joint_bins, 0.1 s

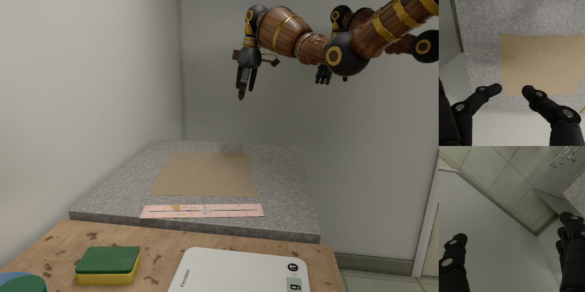R joints 53 0 61 0 -114 -90, 699 -237 244, 0 0 -100, 0 100 0, 126, tips 0 -75 145, 23 74 147, 0 74 147, -23 74 147. L joints 50 -5 62 -12 -106 -43, 718 221 223, 12 14 -98, -73 68 1, 28, tips 0 24 145, 23 -100 131, 0 -22 147, -23 -100 131. Torso joints 918. Camera -72 866 373, 78 -55 -31, -57 -82 0

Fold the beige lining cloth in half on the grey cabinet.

128 128 128 128 128 128 255 128 128 128 128 128 128 128 128 128 128 128 128 130 126 124 126 128 133 56 128 128 128 128 128 128 128 128 128 128 128 128 128
